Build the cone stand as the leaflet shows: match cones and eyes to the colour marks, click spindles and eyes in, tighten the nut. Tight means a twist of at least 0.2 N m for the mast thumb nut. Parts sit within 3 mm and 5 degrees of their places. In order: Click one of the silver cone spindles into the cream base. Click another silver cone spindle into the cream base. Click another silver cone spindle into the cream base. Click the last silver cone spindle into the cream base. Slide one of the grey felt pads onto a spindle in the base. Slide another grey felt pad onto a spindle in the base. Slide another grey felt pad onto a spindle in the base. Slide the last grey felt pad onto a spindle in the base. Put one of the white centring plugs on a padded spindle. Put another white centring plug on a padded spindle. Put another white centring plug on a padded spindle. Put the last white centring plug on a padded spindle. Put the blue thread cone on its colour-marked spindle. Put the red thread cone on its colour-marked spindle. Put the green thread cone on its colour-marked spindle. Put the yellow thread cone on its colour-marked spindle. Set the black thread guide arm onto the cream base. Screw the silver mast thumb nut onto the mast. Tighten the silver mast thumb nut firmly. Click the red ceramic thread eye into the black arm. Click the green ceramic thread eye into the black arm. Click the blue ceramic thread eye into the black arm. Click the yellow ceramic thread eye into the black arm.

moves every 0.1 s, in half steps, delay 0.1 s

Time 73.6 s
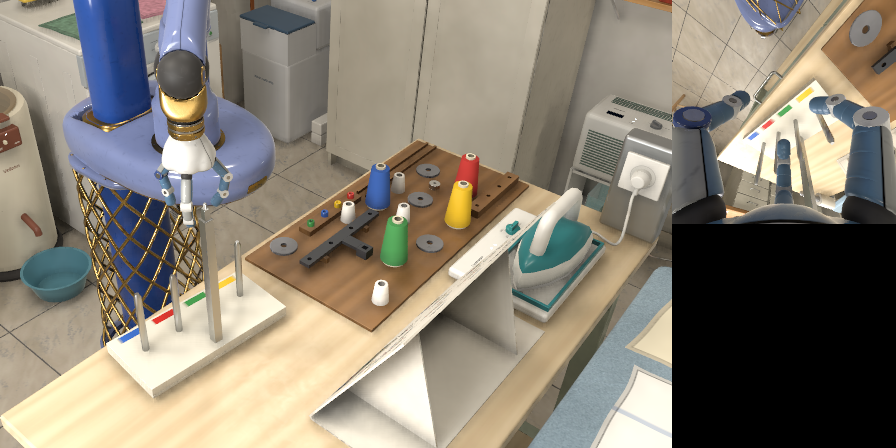C536 R450688515499600500586501450071t500450647i535520643m466520642e448581581

R532518554500526500500t500506497i498499500m501500500
R546528557502516501500t500503500i494497498m506497497
R563538553t500502499i500500499m500500499
R576544547t500504499i499500500m501499500
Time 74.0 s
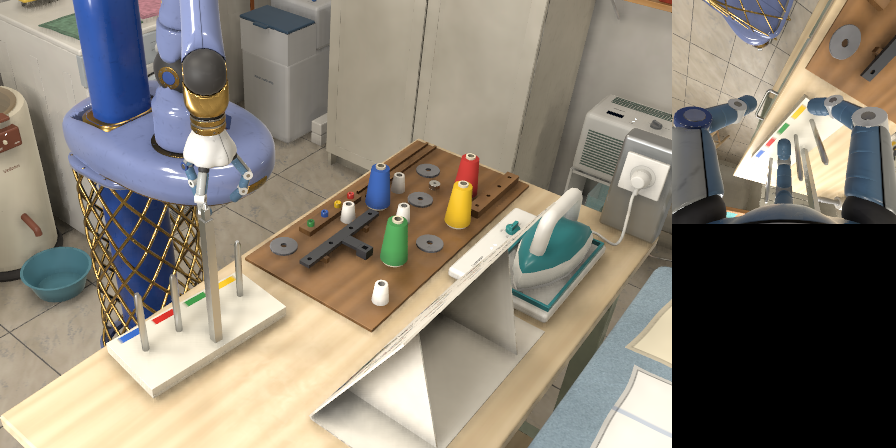C536 R458693527498600500577502436060t500457645i531518641m469518640e443579587

R583548539501500498500t500507497i497498499m504498499
R588552533t500510497i490494497m510494497e574520497
R588554528t500511496i488493495m512493495
R588558526t500498498i504502500m496502500
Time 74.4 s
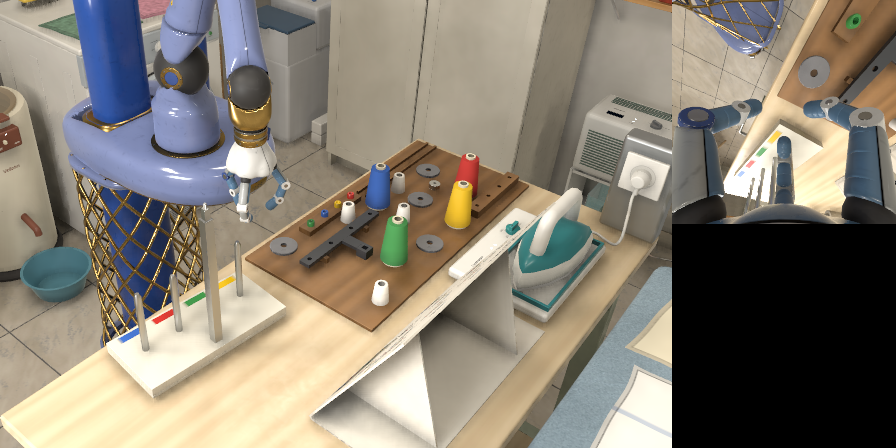C536 R476704535498600500577502436046t500466642i526515639m475515638e454581587

R565560519t500494499i509505502m490505503
R540558514m489506503
R517536505
Rt500500499
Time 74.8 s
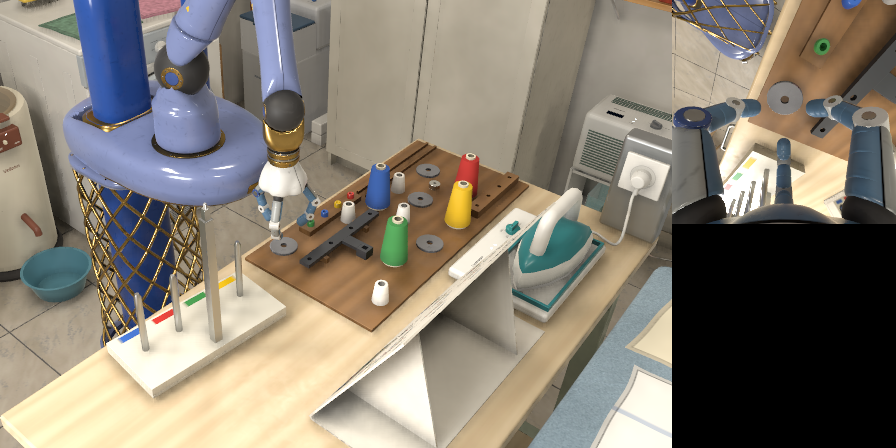C536 R488716539498600501576502436058t500463640i532518640m468518639e469588585

Rt500500499
Rt500500499
R500502500t500499500
R499514502
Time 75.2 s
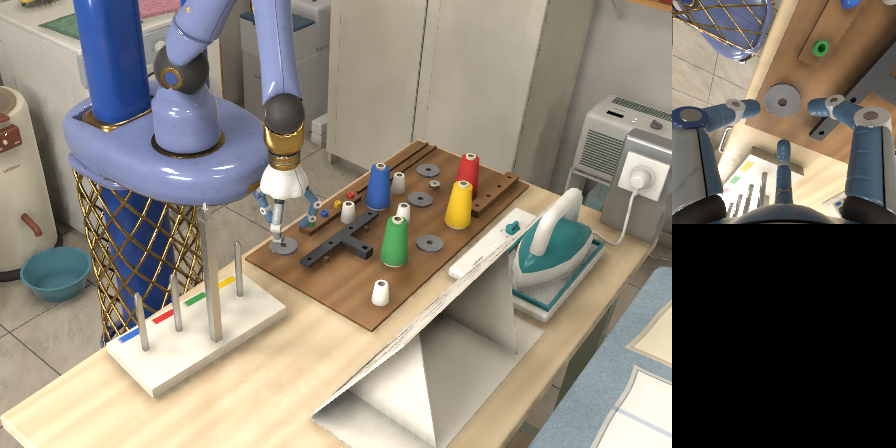C536 R488716538499600500577501436059t500463639i533519640m467519639e470588584

R499530504
R499542504
R497548503
R497540501
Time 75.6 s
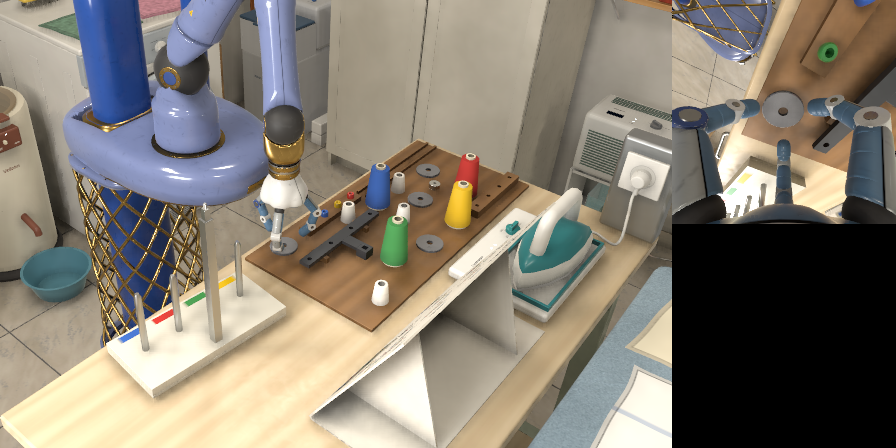C536 R488723539499600500577501436060t500462639i533519640m467519639e473591581

R498526499t500502499i498499497m503499497
R499512497t500505494i496498494m505498494
R498508499i495498494
R501506498t500502499i496498496m504498496
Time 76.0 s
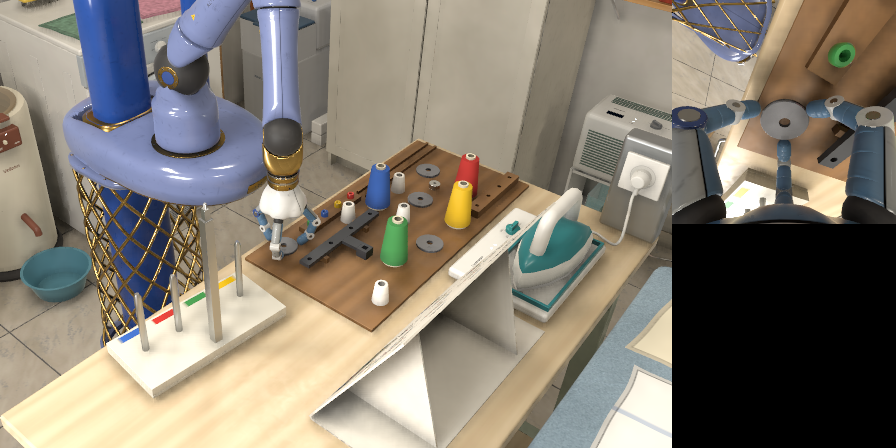C536 R487728539499600501577501436054t500463637i530517636m471517636e476594576

Rt500499503i496498498m504497498
Rt500501503i498499500m502499500
Rt500505501i496498499m504498499
R501504498t500507500i496498499m504498499
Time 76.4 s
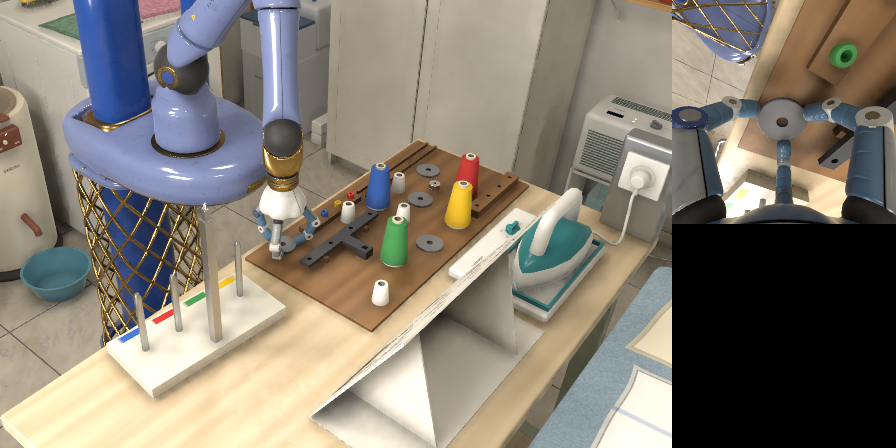C536 R487728539498600501577502436051t500462638i527516634m473516634e476594576

Ri497498499
Rm503498499
Rt500506499
R503502497m502498499
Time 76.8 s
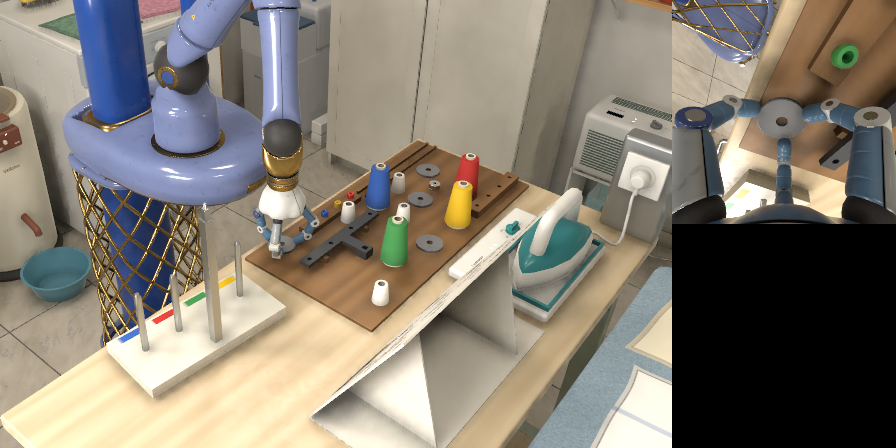C536 R487728539498600501577502436048t500463638i526515633m475515633e476594576

R503500497
R503496497
R503492497
R503486499t500507498i499498500m501498499
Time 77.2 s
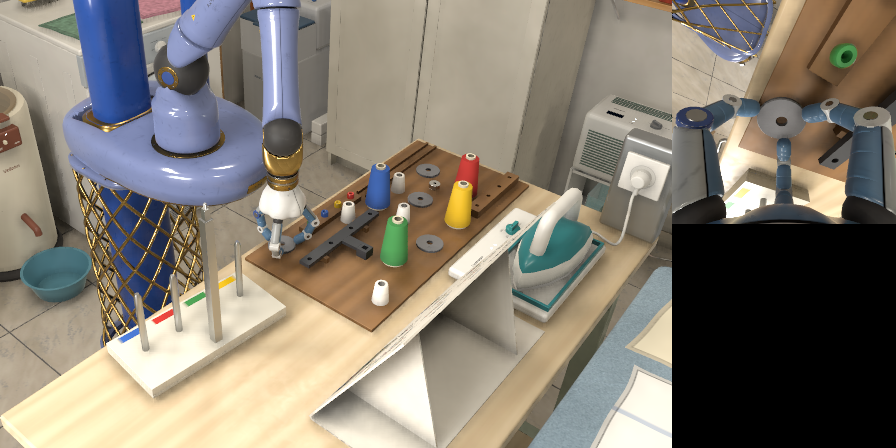C536 R487728539498600501577502436048t500462639i526515633m475514633e476594577

R503482499t500508496i494496497m506497497
R501478498t500505494i494497497
R499476497m505498498
R500482500t500501498i498499502m502499502
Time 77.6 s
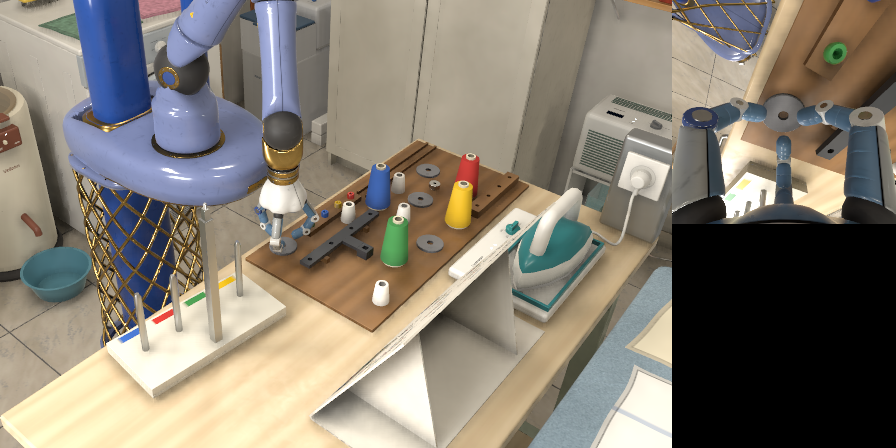C536 R487724539499600500577501436034t500471633i520511631m480512630e474592579

Rt500505500i498499502m502499502
Ri498499502m502499502
Rt500506500i496498500m504498500
Rt500505500i496498500m504498500
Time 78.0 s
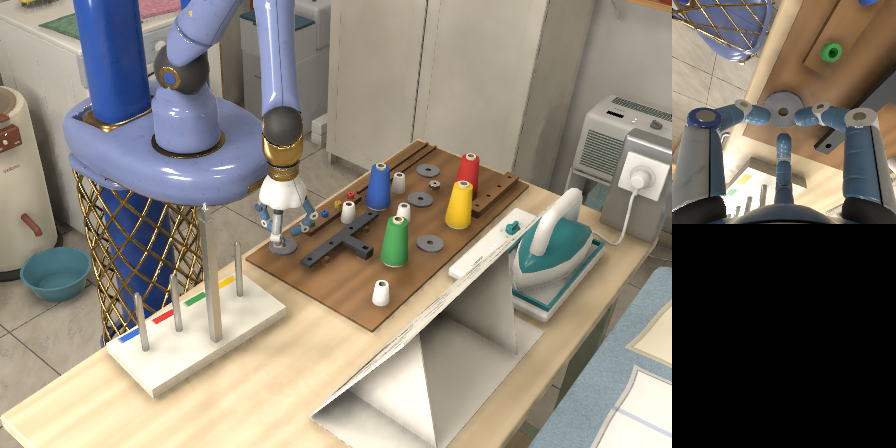C536 R487722539499600500577501436028t500476633i518510632m482510632e473591580

Rt500504500i496498500m504498500
Rt500504500i496498500m504498500
Rt500504500i496498500m504498500
Rt500504500i496498500m504498500
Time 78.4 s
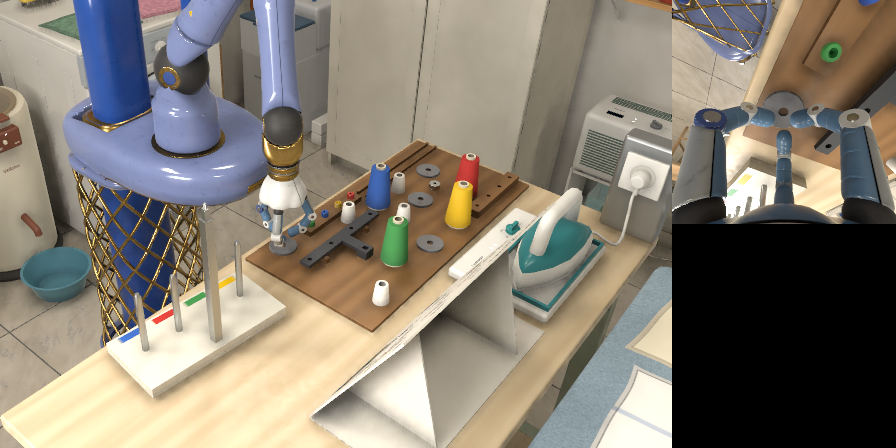C536 R487722539499600500577501436018t500481633i514508632m486508632e473591580

Rt500504500i496498500m504498500
Rt500505500i496497500m504497500
Rt500505500i496497500m504497500
Rt500505500i496497500m504497500
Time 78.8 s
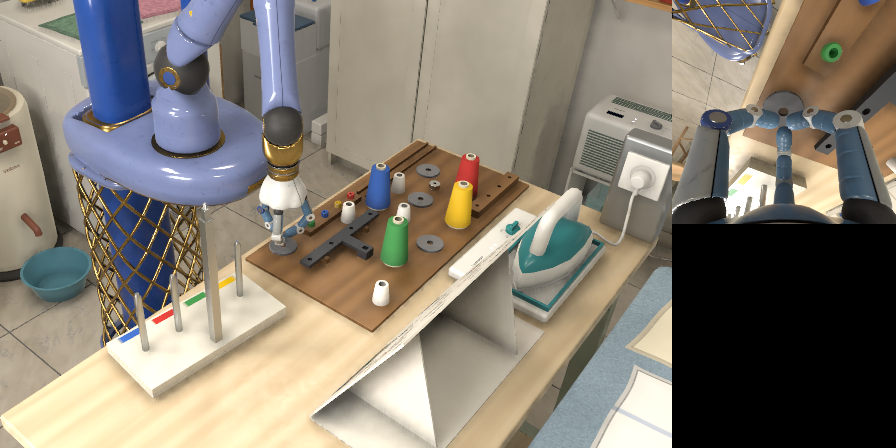C536 R487722539499600500577501436008t500486633i509505633m491505632e473591580

Rt500505500i496498500m504498500
R501482498t500505500i496498500m504498500
R499454497t500503500i499500500m501500500e479482531
R498448499500494500500t500494499i506504499m494504499
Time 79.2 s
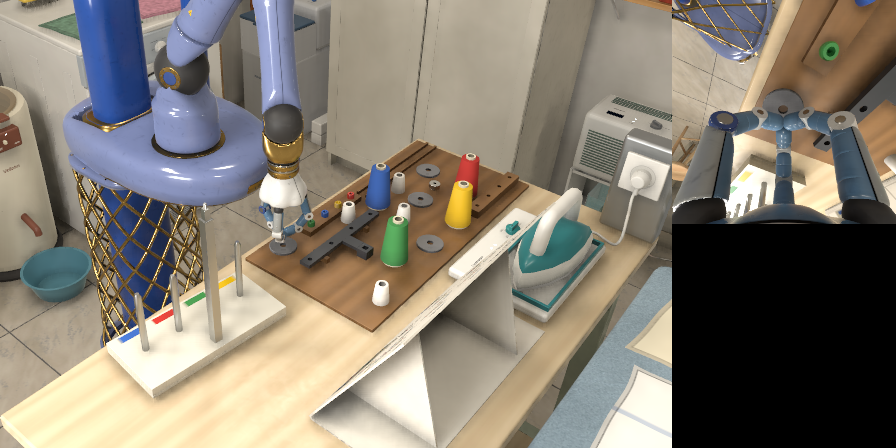C536 R487720539499600500577501436000t500491633i507503634m493504634e472590581

R499466502500482500500t500488501i511507499m489507499
R500484500500472500500t500483501i515509499m485509499
R500492500499466502500t500482500i517510500m483510500
R499496502499462502500t500484503i517510506m483510506
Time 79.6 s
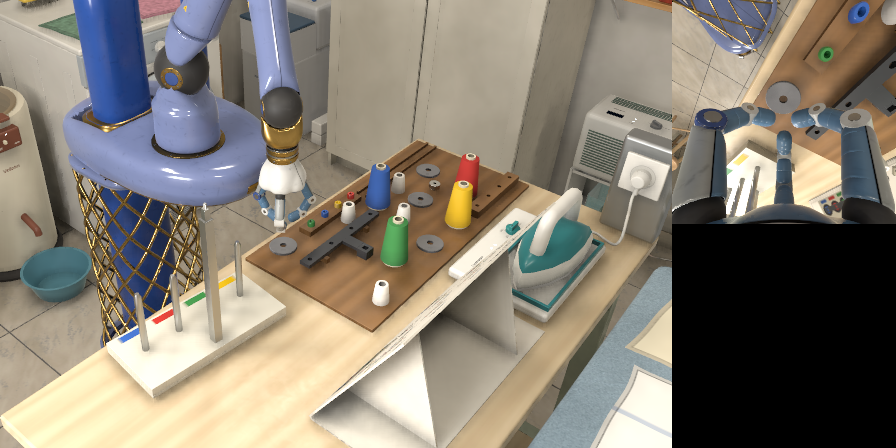C536 R487713539499600500585501448026t500478634i518510633m482510632e467587585

R500496500500460500500t500487505i513507507m487507507
R500496500502462501500
R500496500502462501500t500496503
R500496500500460500500t500497502
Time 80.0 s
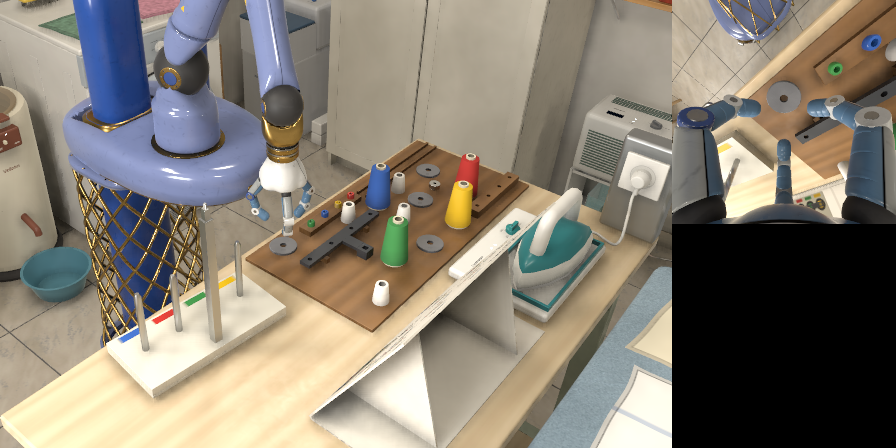C536 R486712539499600500595501470058t500463638i532518639m468518639e465586584

R500496500500460500500
R500498500500462500500t500500499
R500498500500462500500t500501499
R500498500500462500500
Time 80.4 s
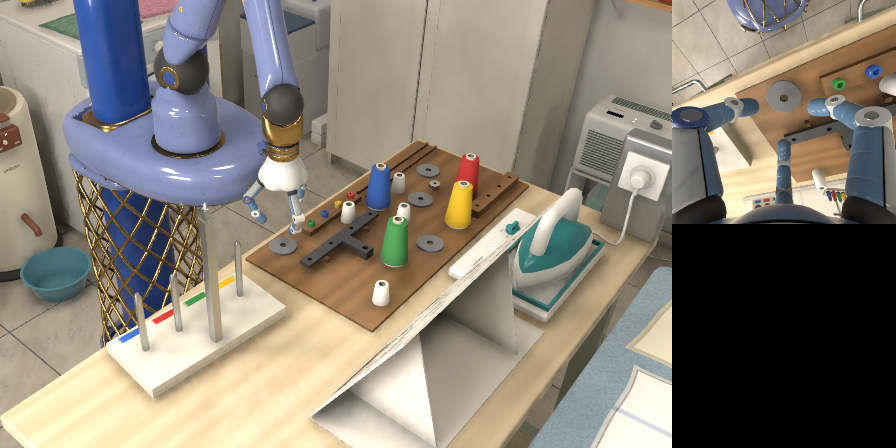C536 R486712539499600500600501502060t500461640i533519640m467519639e463585583

R500498500500462500500
R500498500500462500500
R500500500500462500500
R499500502500462500500
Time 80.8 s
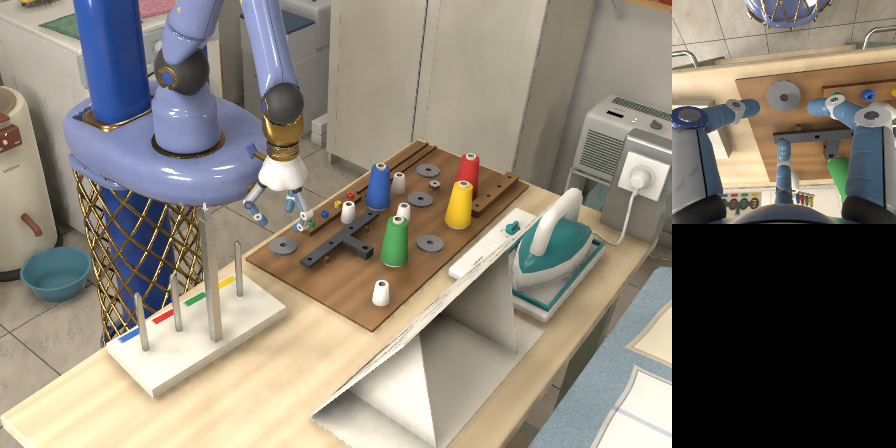C536 R485711539499600499595501530060t500462639i533519640m467519639e461585582

R500500500500462500500
R500500500500462500500
R500500500500460500500
R498500499500462500500
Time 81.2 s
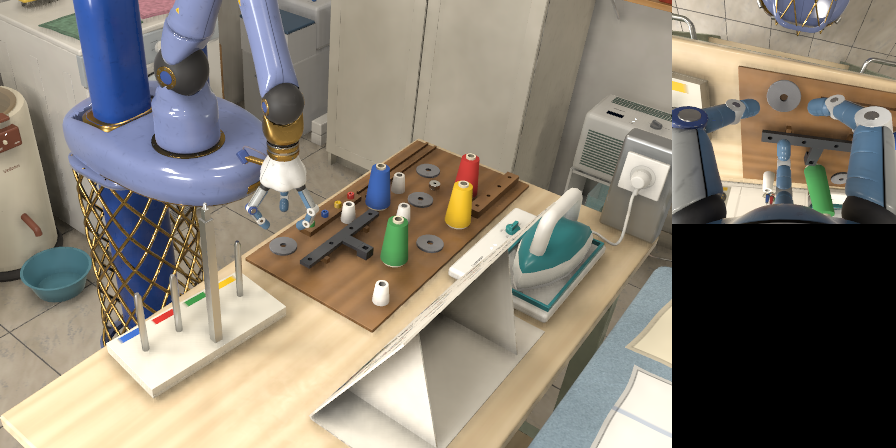C536 R485712538499600499583501556060t500462639i533519640m467519639e460585581

R500500500500462500500
R500502500500462500500
R500502500500462500500
R500500500500466500500e500500500
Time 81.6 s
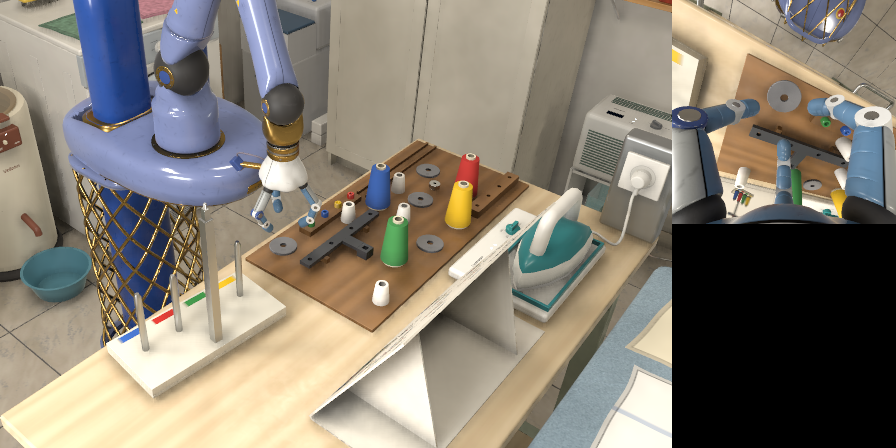C536 R485712538499600499565502576060t500462639i533519640m467519639e459584579

R500500500500472500500
R500500500500476500500
R500500500500478500500
R500510500500484500500
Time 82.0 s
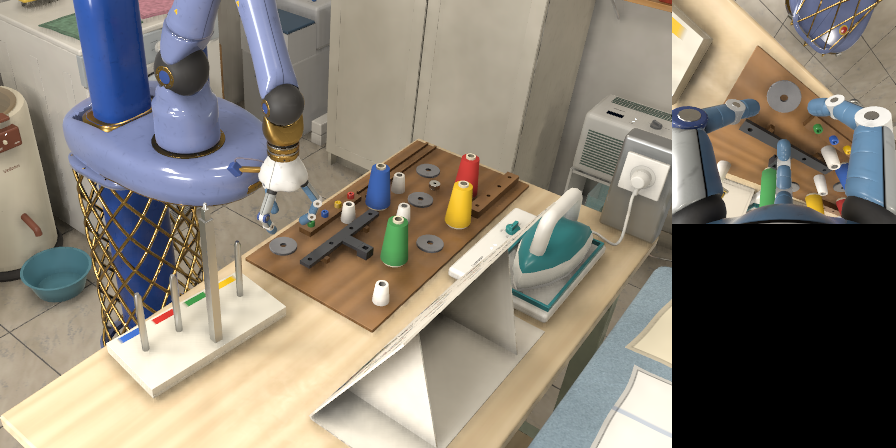C536 R485712537500600499547501588060t500462639i533519640m467519639e459585579

R500526500500492500500
R500528500
hold
hold
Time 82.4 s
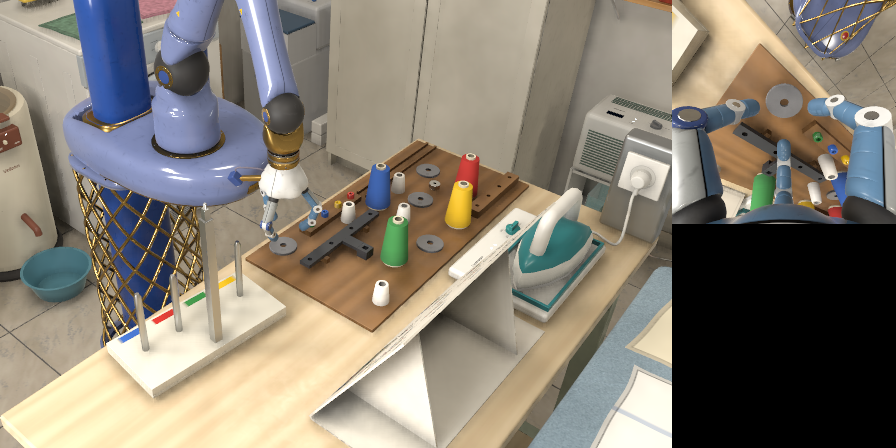C536 R485716537500600499542501591060t500462639i533519640m467519639e461586576

hold
R500502500
R500516500
R499532502
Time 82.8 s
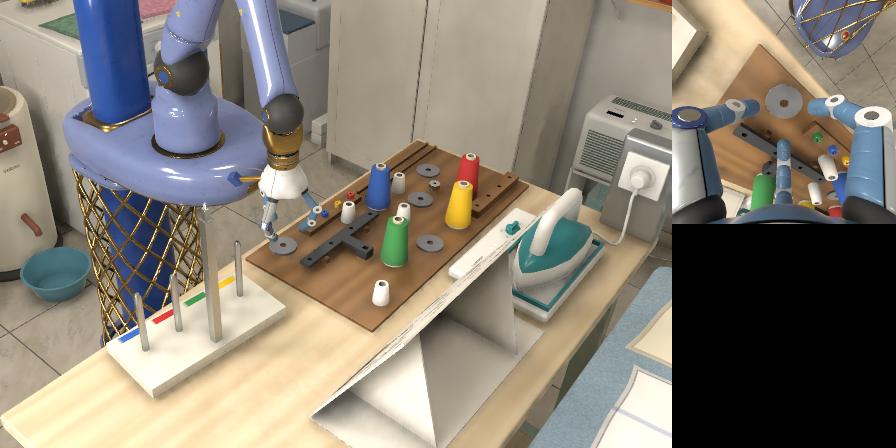C536 R485717537500600498542501591060t500462639i533519640m467519639e461586576

R499542502
R499544502
R500534500
R501524498t500502498i498499497m502499497
